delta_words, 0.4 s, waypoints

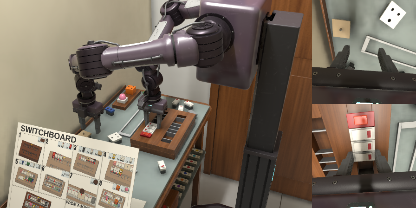R -21 853 1198, 0 100 0, -92 0 39, 44. L -267 818 1125, 0 100 0, 89 0 -45, 60. Base. Camera 935, -1 53 85, 100 1 0

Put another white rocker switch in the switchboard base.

R down 3 away 1 tipaway 0 open 12 L left 19 down 10 away 22 cw 1 B500500500
